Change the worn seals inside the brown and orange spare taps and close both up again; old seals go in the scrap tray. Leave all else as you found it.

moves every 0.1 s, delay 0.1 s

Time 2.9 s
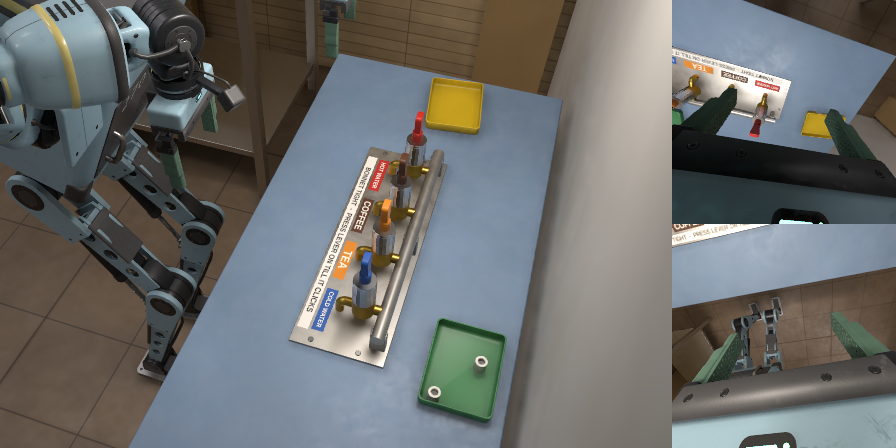C551 R448677427499600500474500403110e384617386 L504681510500600500525500597110e492641584

hold
B504498500
B514493500
B528486500
B540479501
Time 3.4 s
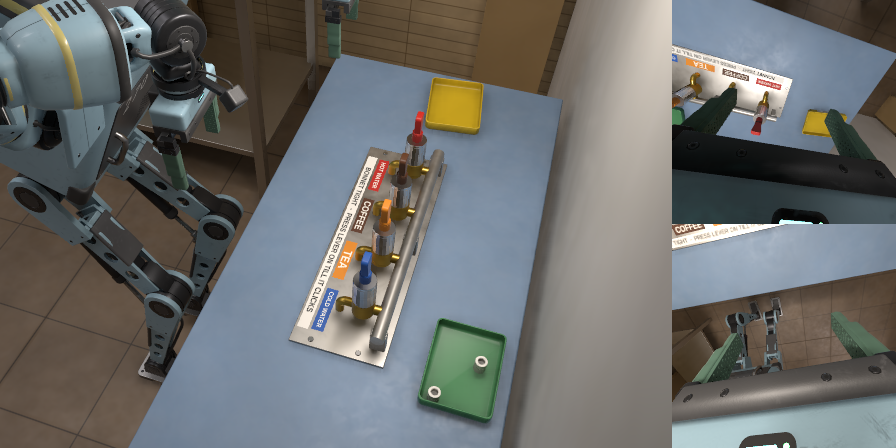C551 R450676425500600500474500403110e386617384 L506681508501600499525500597110e494641582

B548475501
B550474500
B548476500
B542479501
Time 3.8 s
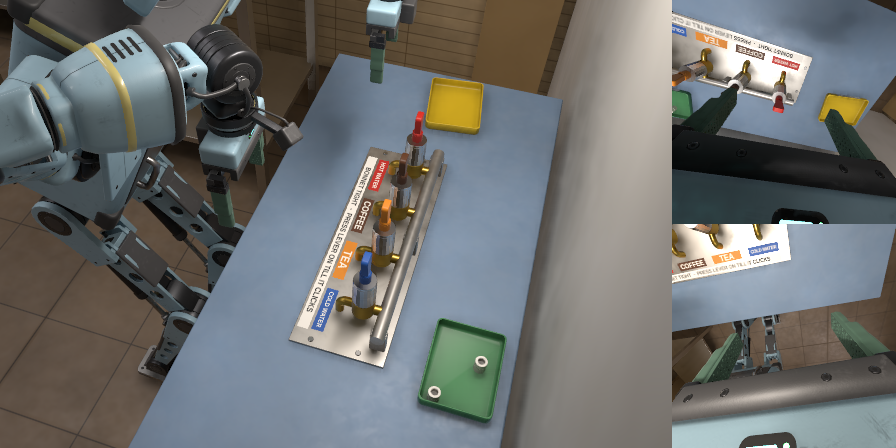C551 R469677408499600500474500403110e402617369 L525682491500600500525500597110e510641568

B531484501
B518490500
hold
hold
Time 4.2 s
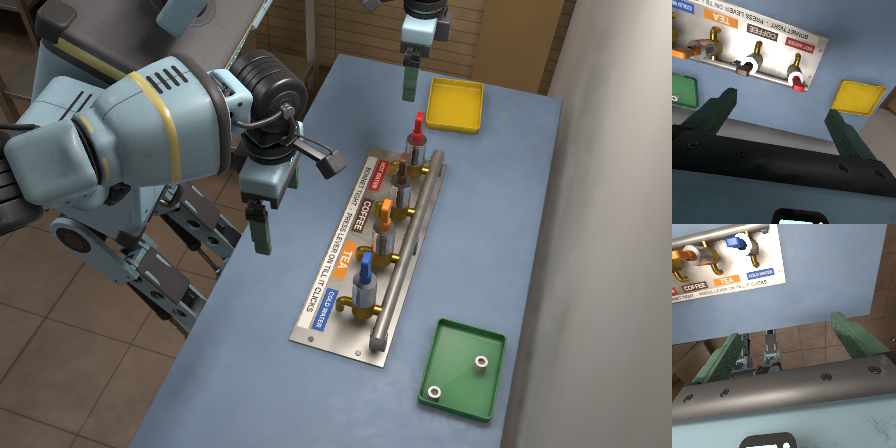C551 R480677398499600501475500403110e415617358 L535682481500600500525500597110e522641557

hold
hold
hold
hold
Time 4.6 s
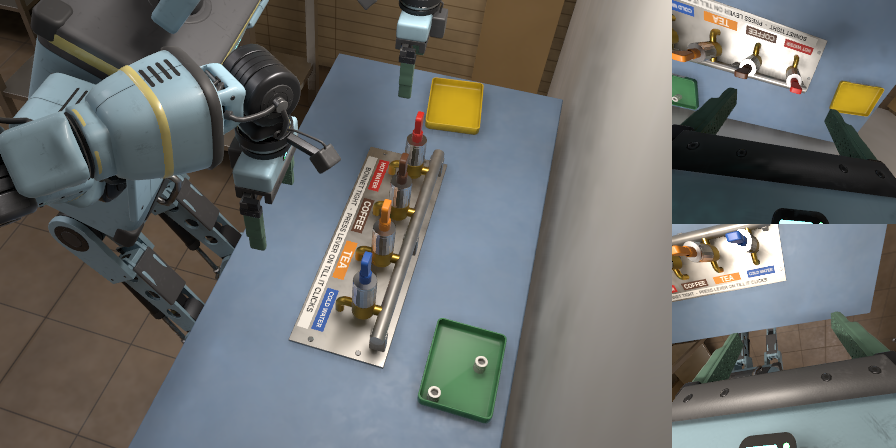C551 R479677400499600500475500403110e414617358 L534681483500600500525500597110e522641557

hold
hold
hold
hold
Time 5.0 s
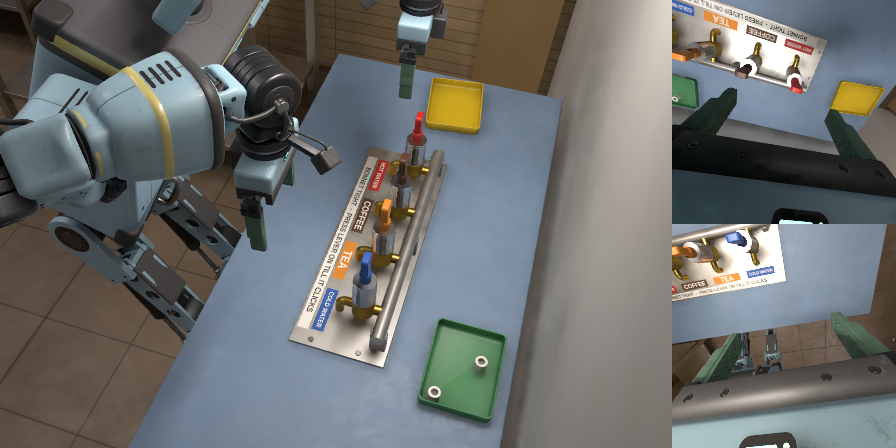C551 R479677400499600500475500403110e414617358 L534681483500600500525500597110e522641557

hold
R500500499
R500499497500501499500
R499498493501503499500
R499498490501504499500e491504497
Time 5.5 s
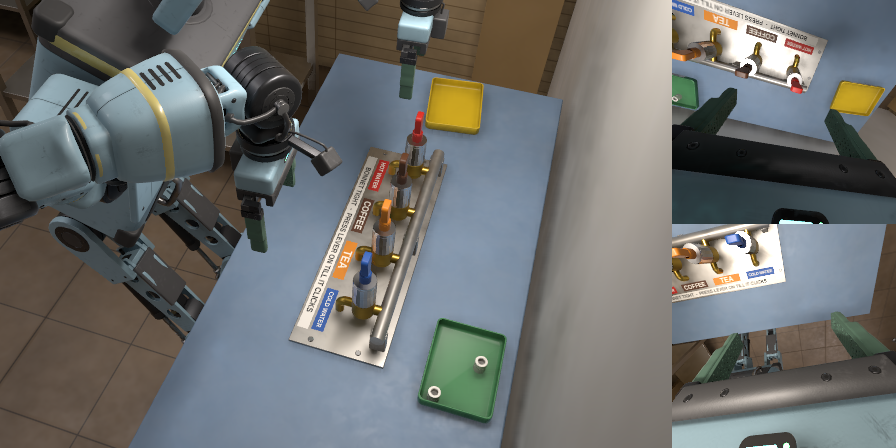C551 R479677399500600500474500403110e414618358 L534681482500600500525500597110e522641557

R499498488501505498500e488504497
R498497486501506497500e486506495
R497497483502506497500e484509494
R497498481503507497500e483511493
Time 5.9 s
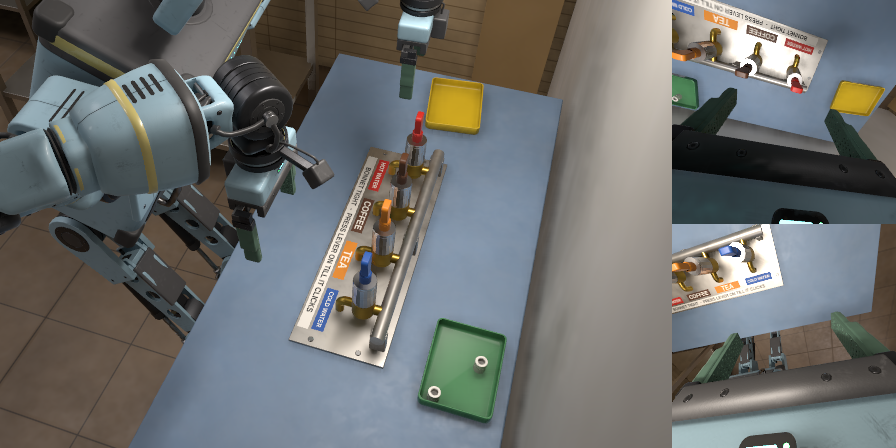C551 R478675394503600502467503406110e409620356 L534681482500600500525500597110e522640557

R496499479503508497500e483514492
R496500479503508497500e482515492
R495501478504508497500e482518492
R495502478505508497500e481520491
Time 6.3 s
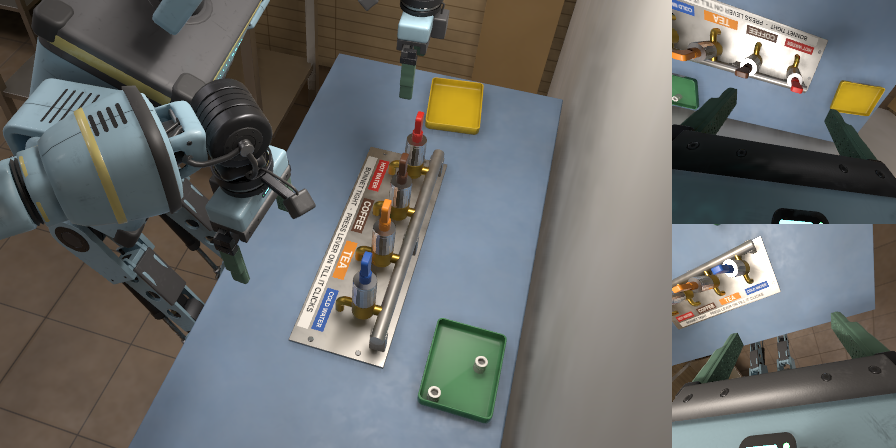C551 R477675386508600506458509410110e401626352 L534681482500600500525500597110e522641557

R495505478506508497500e483523490
R495507479506508497500e484526490
R496509481507508497500e487528490
R497511484507507498500e490530490
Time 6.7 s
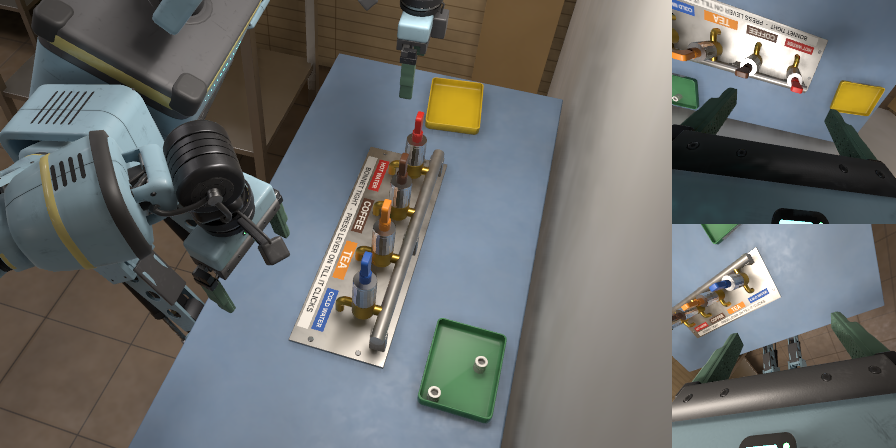C551 R474677376515598514447520418110e393637348 L534681482500600500525500597110e522641557

R499514486507505498500e494531490
R502516489507504498500e498532490
R504516493508503499500e502531491
R506518496508502500500e507533491
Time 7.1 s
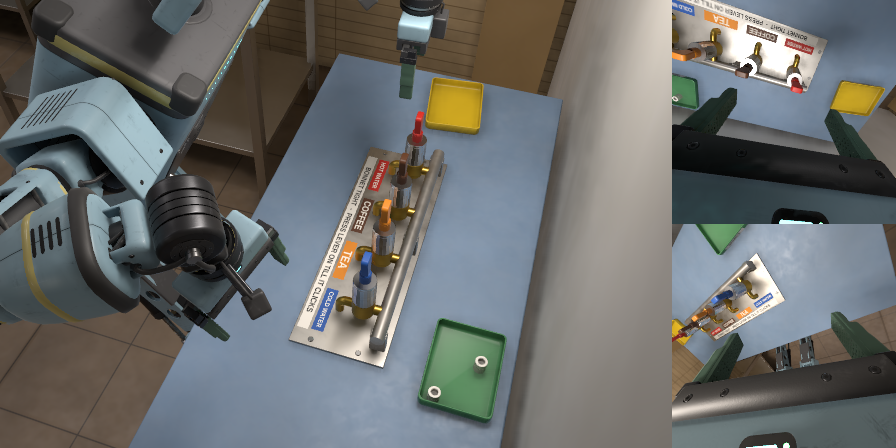C551 R474683370520595524441531425110e390651344 L534681482500600500525500597110e522640557

R509518500507500500500e511534491
R512518504506499500500e516530492
R515518507505497500500
R517516510504496501500e524526493
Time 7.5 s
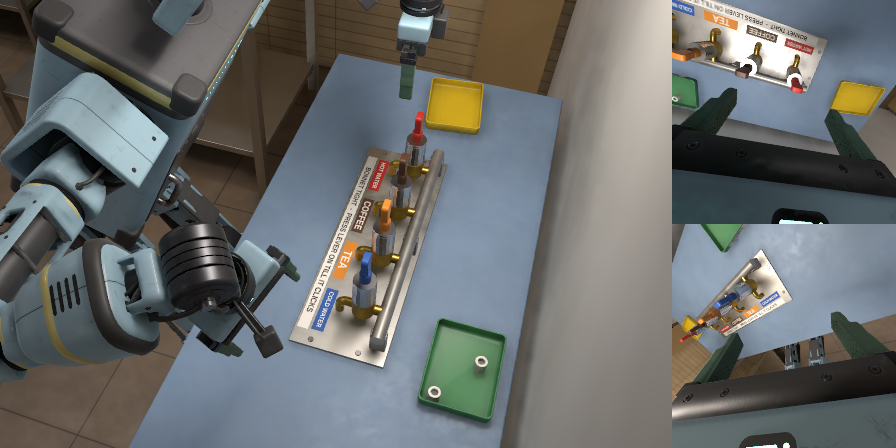C551 R478690370520592534441540430110e395665340 L534681482500600500525500597110e522641557

R518514513503495502500e528522495 Le499498500
R519512516501495501500e530516497
R521511520500493502500e533513497
R520509520499493502500e533508499
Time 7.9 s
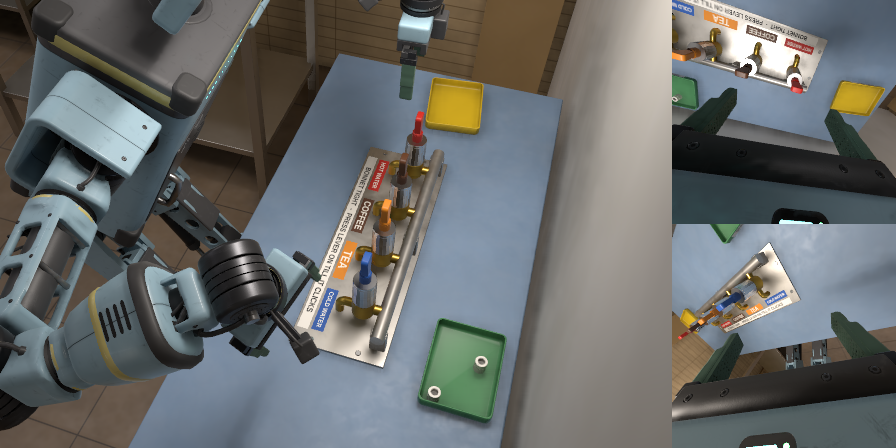C551 R486697375516590540445542428110e406675338 L534682482500600500525500597110e522640557

R519507519497493502500e534504501
R518506519496492502500e533500502
R517504519495492501500e531495503
R516502517494493501500e529493504
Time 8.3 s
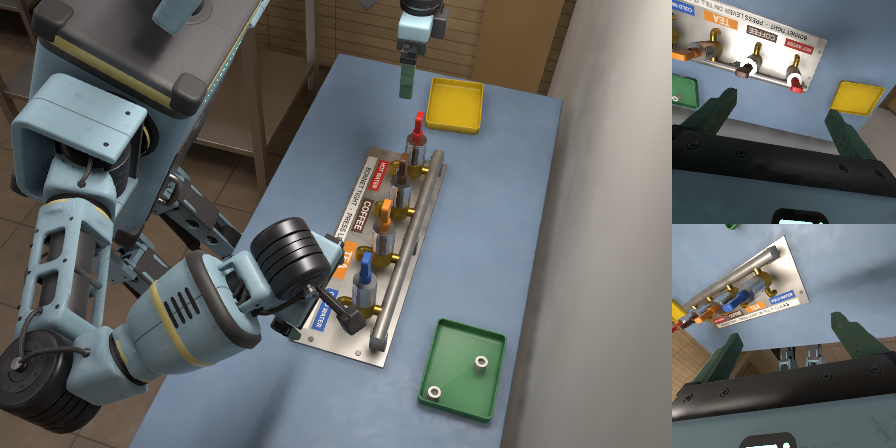C551 R494700384508592538453537420110e422676338 L534681482500600500525500597110e522640557

R515501515493494501500e530490506
R514500514492495501500e528487507
R512500513491495501500e525485507
R511499510491495501500e522485507
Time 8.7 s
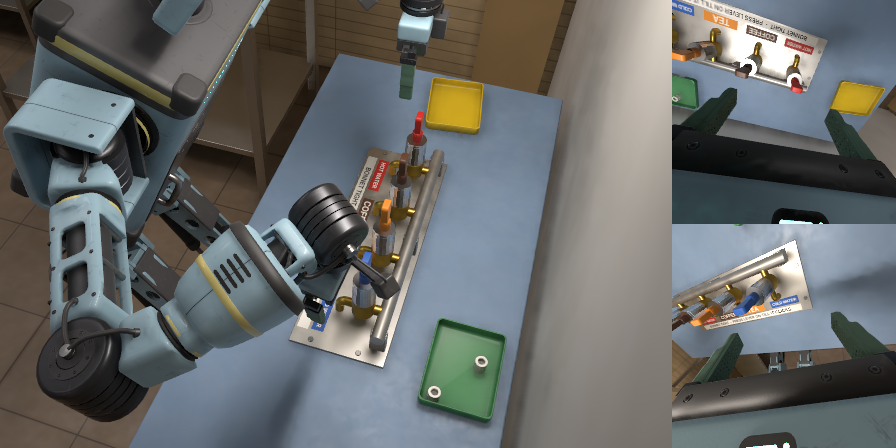C551 R501701391503596528460527412110e435672340 L534681482500600500525500597110e522640557

R509498508491496501500e521486508
R509497506491497500500e518484508
R507497505492497500500e514484507
R506497504493497500500e511486506
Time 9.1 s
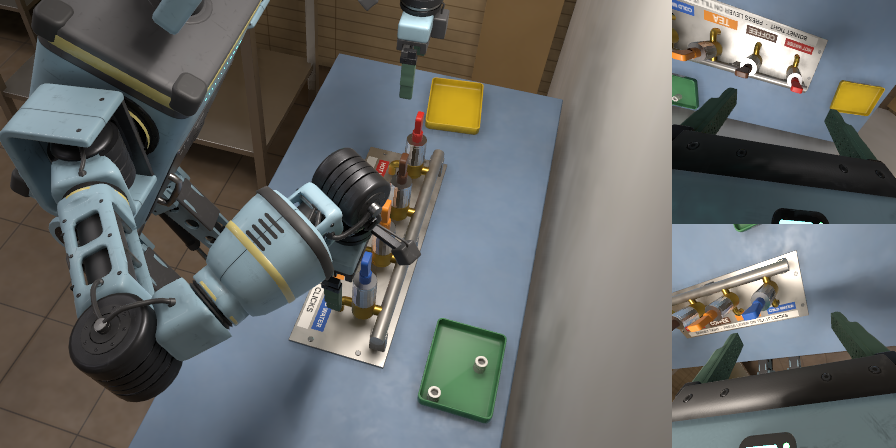C551 R505700394501599514466514407110e444665343 L534681482500600500525500597110e522640557

R505497503493498500500e511488506
R505498502494499500500e510491506
R504498501496499500500e507492505
R503498500497499500500e503493504
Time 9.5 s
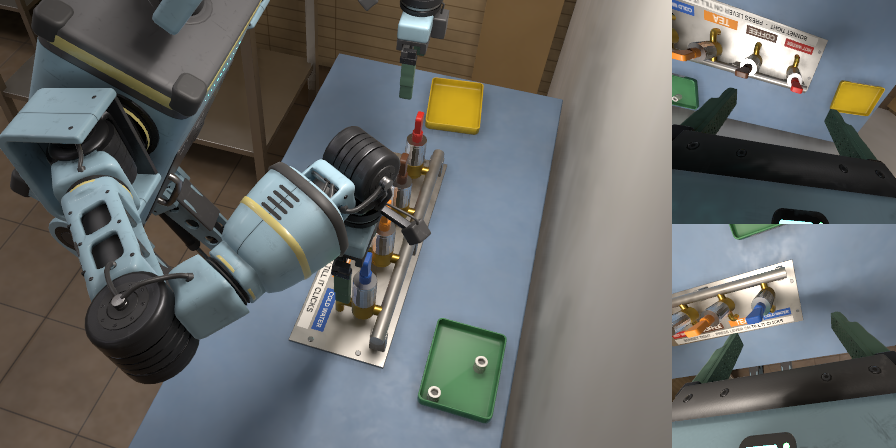C551 R508699395500600504469504405110e449660346 L534681482500600500525500597110e522640557

R501499500497499500500e503493503
Re501497501
hold
R500501500
